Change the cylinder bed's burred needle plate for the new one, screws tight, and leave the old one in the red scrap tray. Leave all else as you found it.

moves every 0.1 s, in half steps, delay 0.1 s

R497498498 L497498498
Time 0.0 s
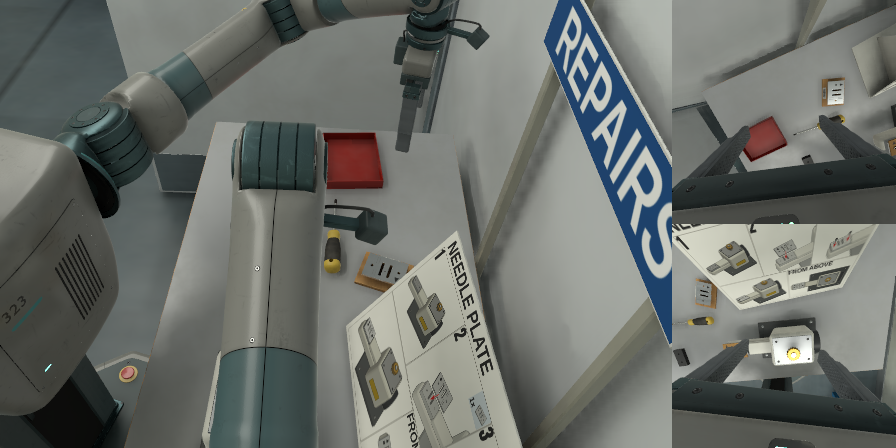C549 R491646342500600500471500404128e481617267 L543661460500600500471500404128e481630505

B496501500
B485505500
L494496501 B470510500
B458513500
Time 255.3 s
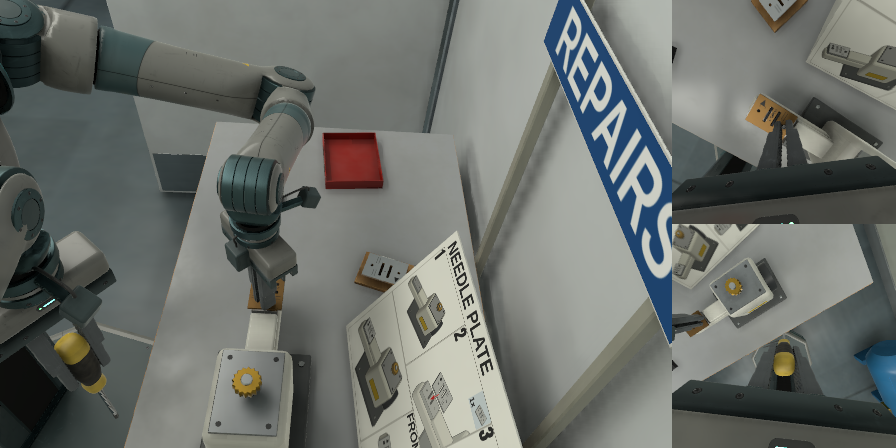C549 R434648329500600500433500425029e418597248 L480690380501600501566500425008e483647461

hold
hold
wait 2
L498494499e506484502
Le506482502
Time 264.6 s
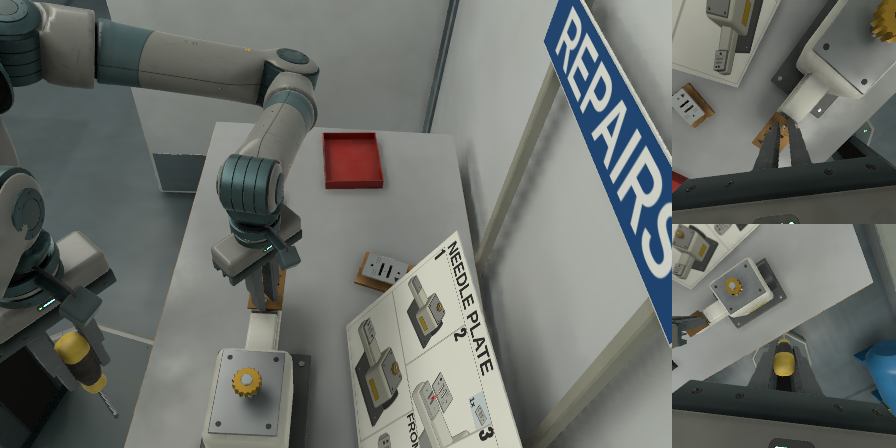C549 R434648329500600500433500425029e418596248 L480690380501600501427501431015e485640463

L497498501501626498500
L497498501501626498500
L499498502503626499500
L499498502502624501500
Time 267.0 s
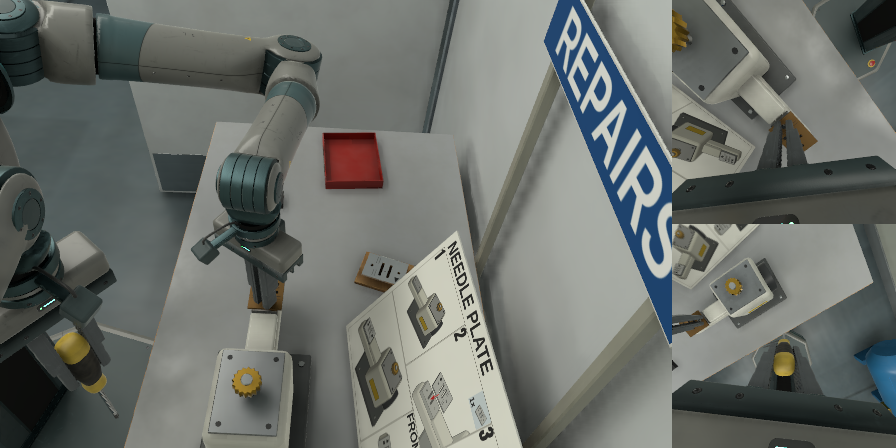C549 R434648329500600500433500425029e418596248 L479690380502600500415502553008e486634464

L499498502497380501500
L499498502497376501500
L499498502497376501500
L499498502500376500500
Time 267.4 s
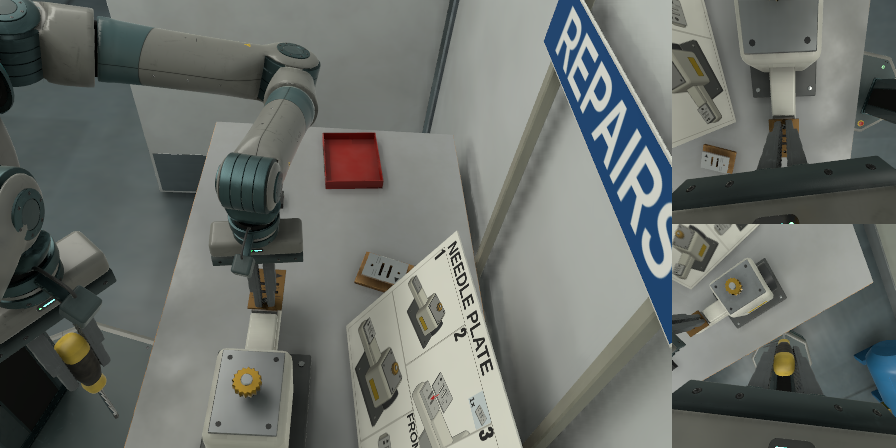C549 R434648329500600500433500425029e418596248 L479690380502600500401502485008e485638463

L499498502500376500500
L497498501498376499500
L497498501498376499500
L497498501497376501500
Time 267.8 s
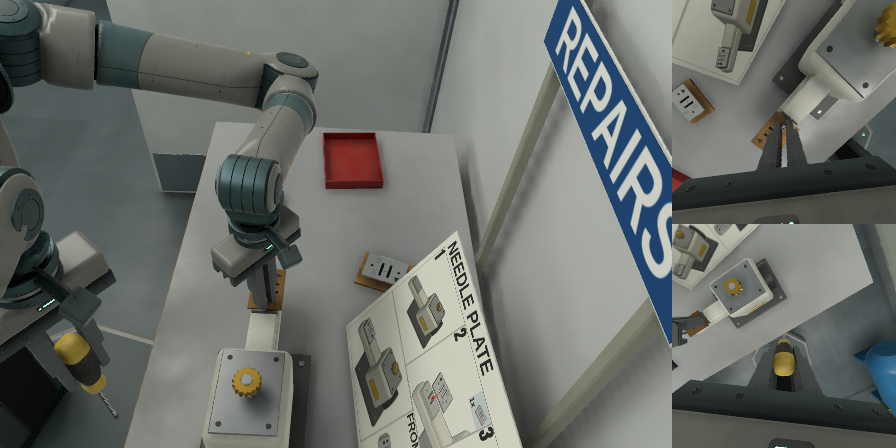C549 R434648329500600500433500425029e418596248 L480690380502600501437502422008e484641462

L499498502497376501500
L499498502497376501500
L499498502498376499500
L499498502498376499500
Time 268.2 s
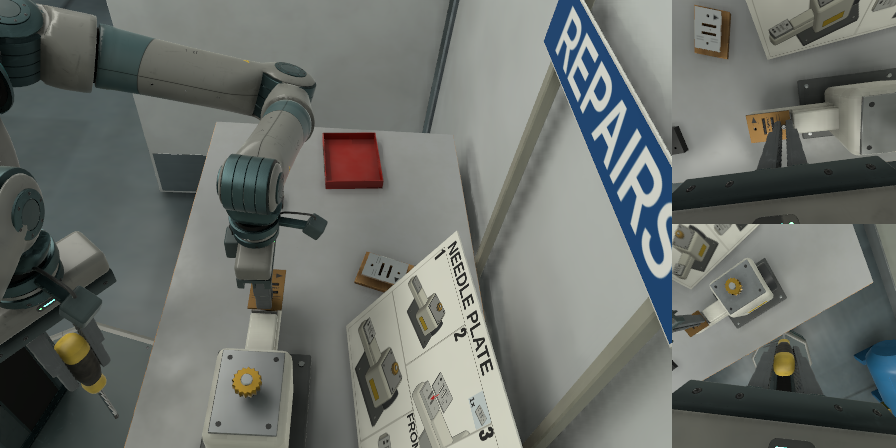C549 R434648329500600500433500425029e418596248 L480690380501600500506500400008e483646461

L499498502498376499500
L499498502498396499500
L499498502500434500500
L499498502500470500500
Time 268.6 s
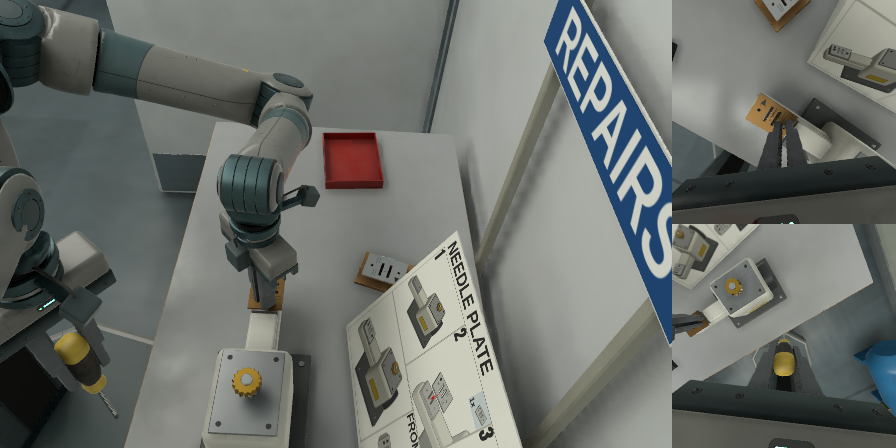C549 R434648329500600500433500425029e418596248 L479690380501600500567500426008e482650460

hold
hold
hold
Le503492502
L499496502
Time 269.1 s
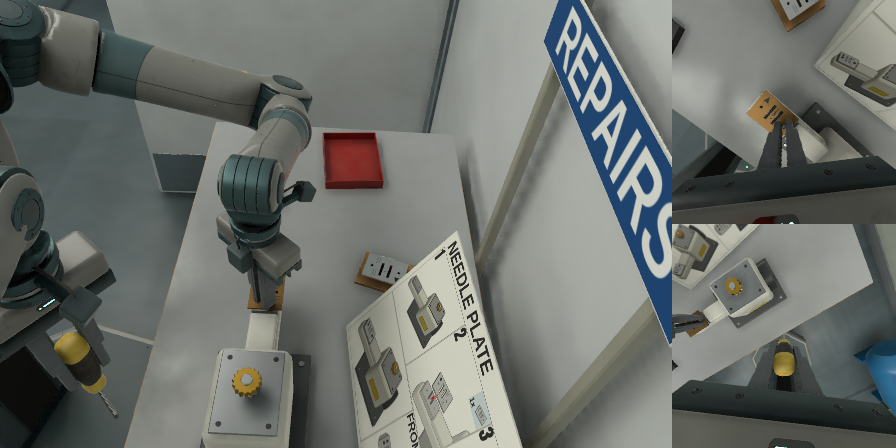C549 R434648329500600500433500425029e418596248 L479690380501600500573500432008e481651459

Le505486503
hold
hold
hold
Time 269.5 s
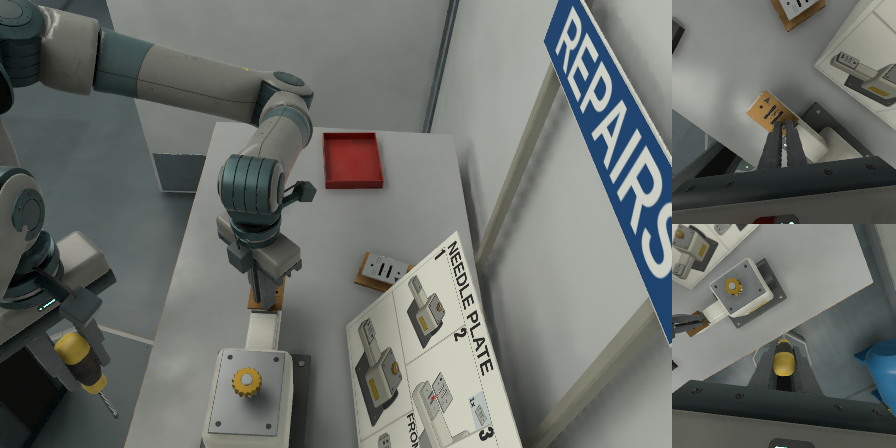C549 R434648329500600500433500425029e418596248 L479690380501600500573500431008e482650460

L499498502500500500507
hold
hold
hold
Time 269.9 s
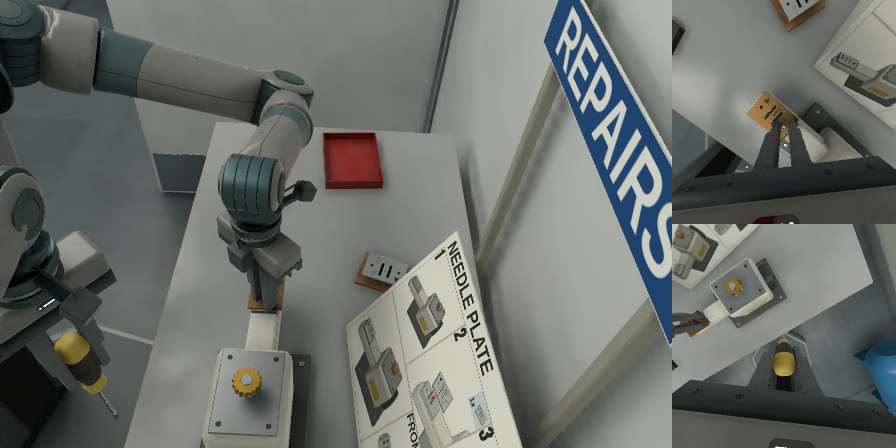C549 R434648329500600500433500425029e418596248 L480690380501600500573500432015e482649460

L497500501500516500500
L497498501500554500500
L497498501500592500500
L497498501501614498500
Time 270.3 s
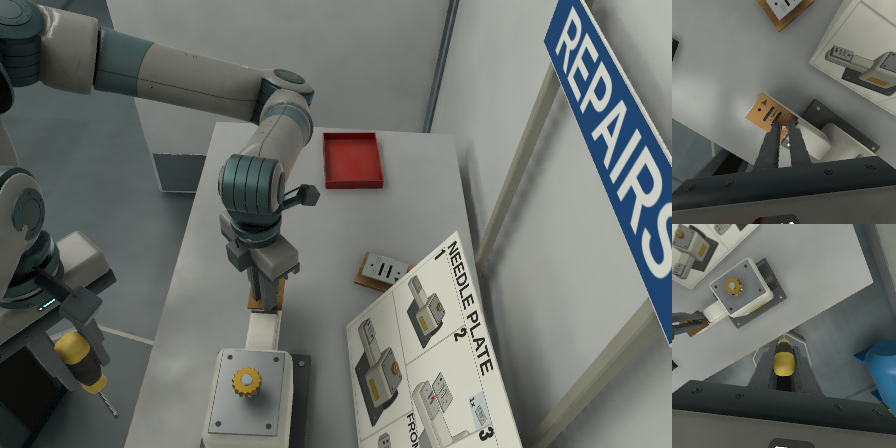C549 R434648329500600500433500425029e418596248 L480690380501600500560500420015e482649460

L497498501503622499500
L497498501503624499500
L499498502502626501500
L500498500502626501500
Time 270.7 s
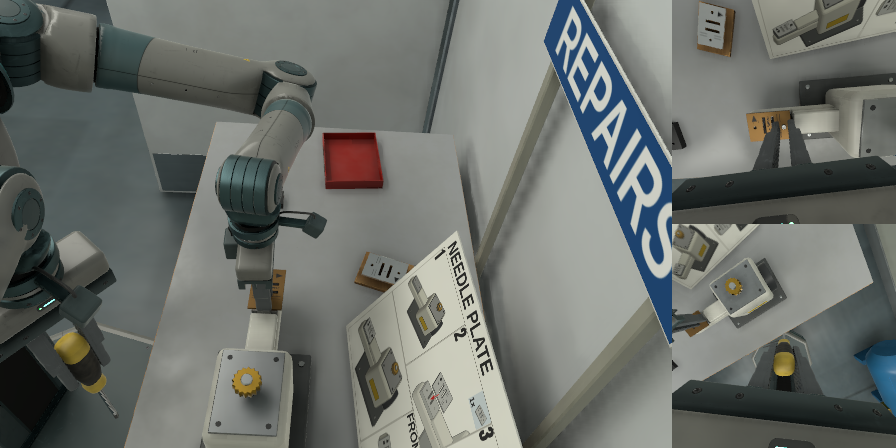C549 R434648329500600500433500425029e418596248 L479690380501600501501501400015e483645461

L499498502502624501500
L500498500501624498500
L500498500501624498500
L499498502503626499500
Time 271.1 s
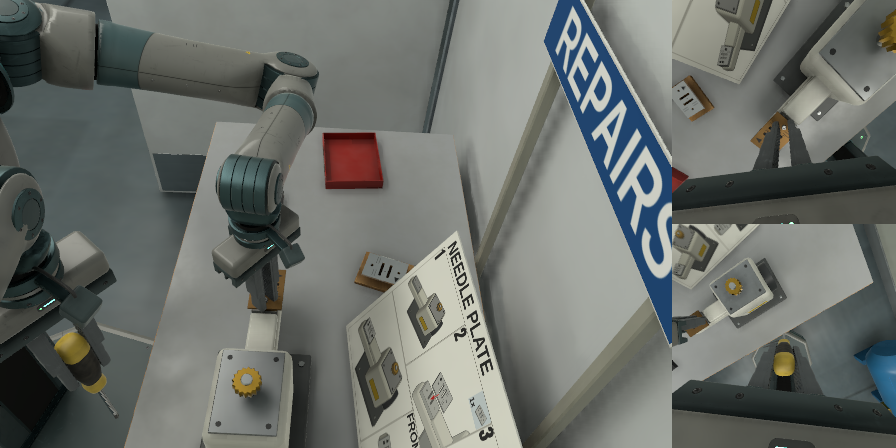C549 R434648329500600500433500425029e418596248 L480690380502600501426502432015e484641462

L497498501502626501500
L497498501502626501500
L497498501502626501500
L499498502501626498500
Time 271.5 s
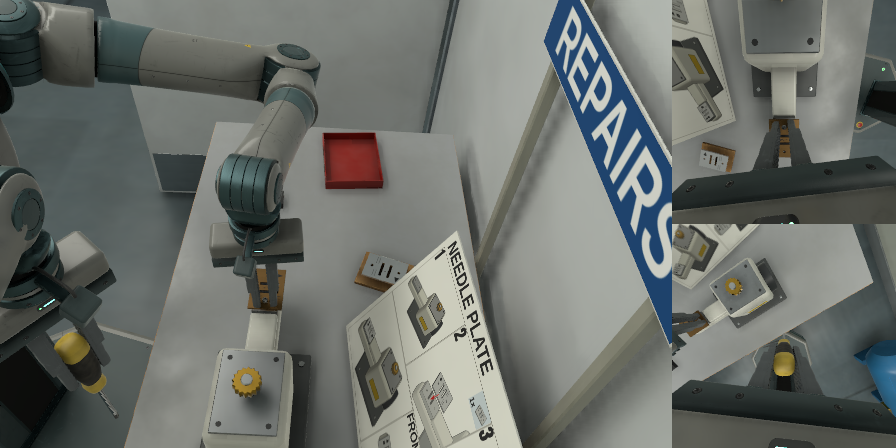C549 R434648329500600500433500425029e418596248 L479690380502600500400502501015e485638463

L499498502501624498500
L499498502500602500500
L497498501500562500500
L497498501500528500500
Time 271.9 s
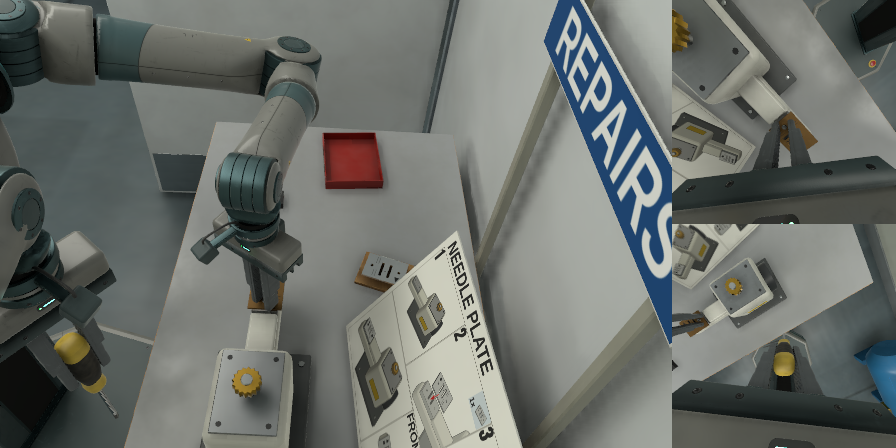C549 R434648329500600500433500425029e418596248 L479690380502600500423502563015e486635464

hold
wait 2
L500498500500500500494
hold
hold
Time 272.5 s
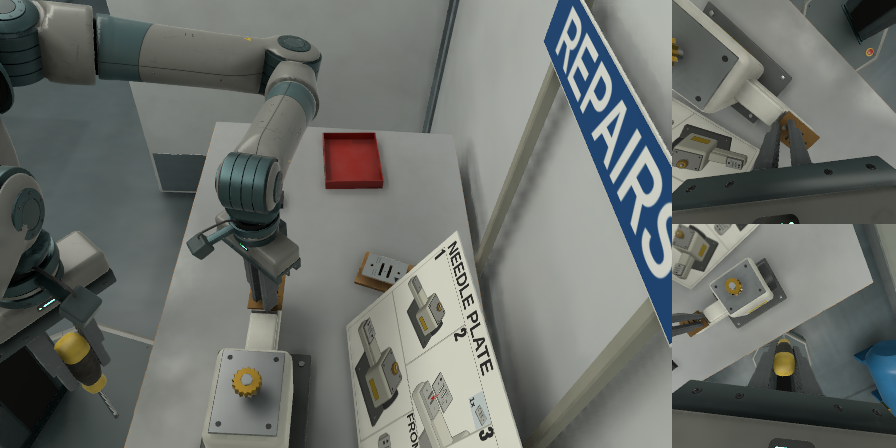C549 R434648329500600500433500425029e418596248 L479690380502600500427502569015e486635464

hold
hold
L497498501500498500497
hold
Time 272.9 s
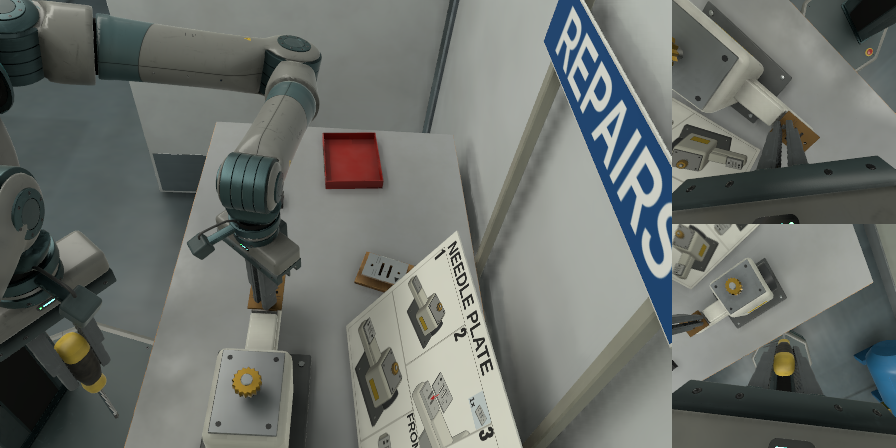C549 R434648329500600500433500425029e418596248 L479690380502600500427501569009e486635464

L500498500500500500497
hold
hold
L499498502
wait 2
L497498501500492500500
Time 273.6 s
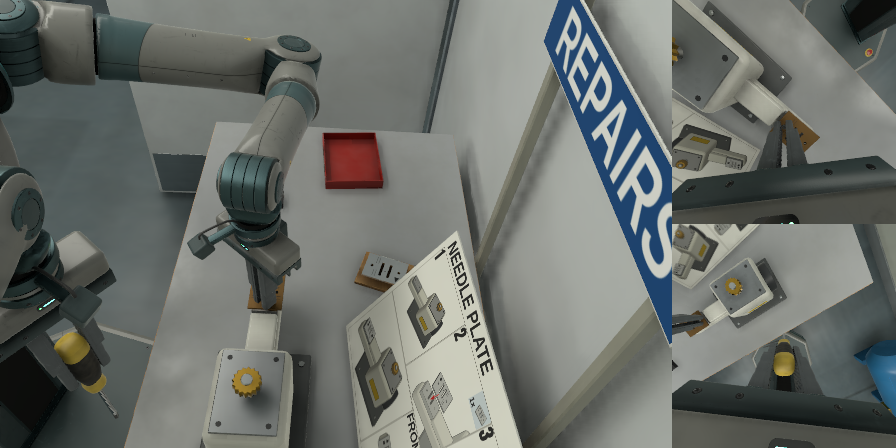C549 R434648329500600500433500425029e418596248 L479690380501600500427501569008e486635464

L497498501498458499500
L497498501498420499500
L497498501498392499500
L497498501500380500500
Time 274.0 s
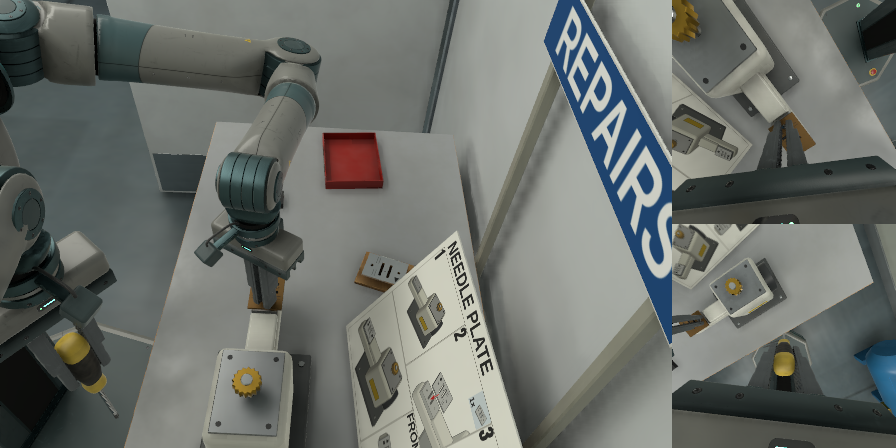C549 R434648329500600500433500425029e418596248 L479690380502600500411502545008e486636464

L497498501498378499500
L497498501498376499500
L499498502497376501500
L499498502497376501500
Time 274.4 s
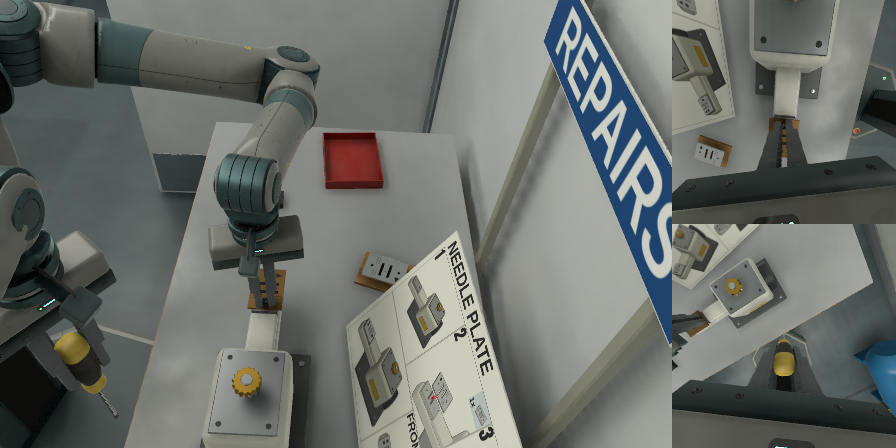C549 R434648329500600500433500425029e418596248 L479690380502600501404502474008e485639463

L497498501497376501500
L497498501498376499500
L497498501497376501500
L497498501497376501500
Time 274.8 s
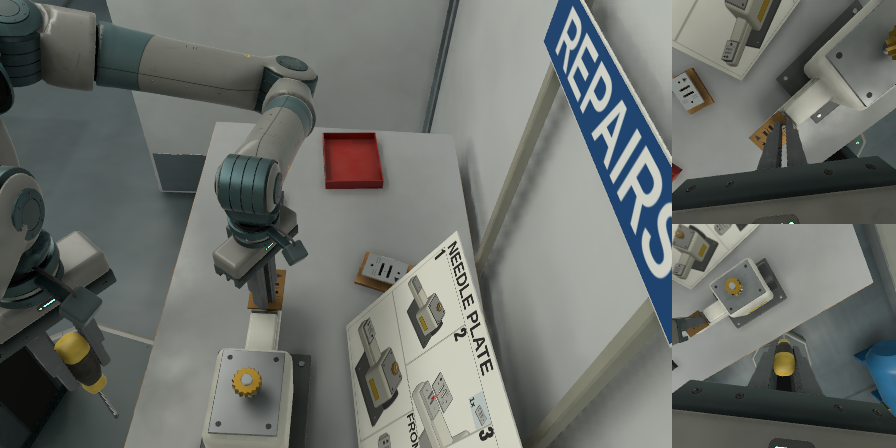C549 R434648329500600500433500425029e418596248 L480690380502600501446502416008e484643462

L499498502499376502500
L500498500500376500500
L498498499498376499500
L498500499498378499500
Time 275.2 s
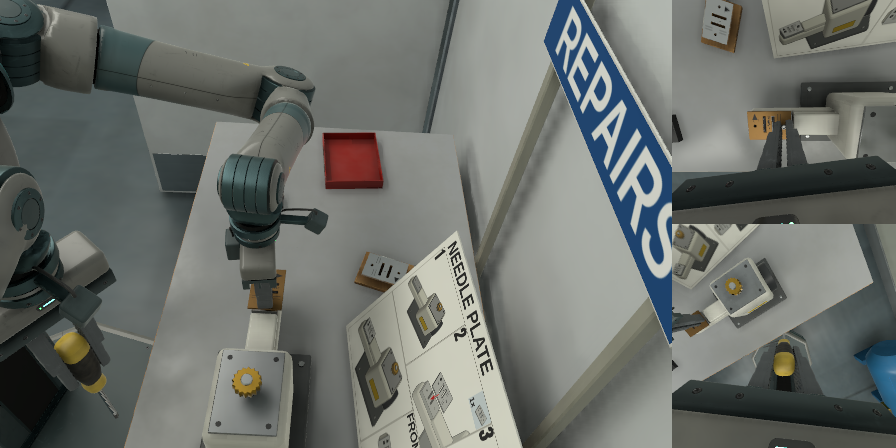C549 R434648329500600500433500425029e418596248 L480690380501600501508501400008e483647460

L497498501498384499500
L499500502497418501500
L499498502498456499500
hold
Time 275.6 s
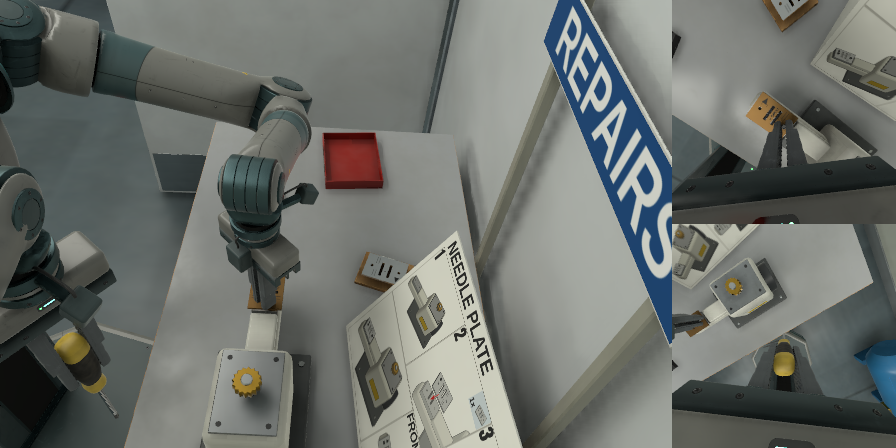C549 R434648329500600500433500425029e418596248 L480690380501600500570500429008e481652459

hold
hold
hold
L497494501e504488501
Le507482504
